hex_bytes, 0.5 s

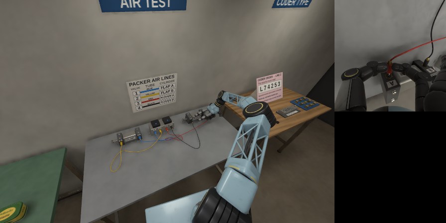R 378 868 897, -39 92 -4, -85 -37 -36, 6, tips 0 -17 157, 30 126 155, 0 12 160, -30 126 156. Base. Camera 915, 0 65 76, 100 0 0

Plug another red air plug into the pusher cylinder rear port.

7987FF80B800800800FFF800800800800800800800800800800800800800800800
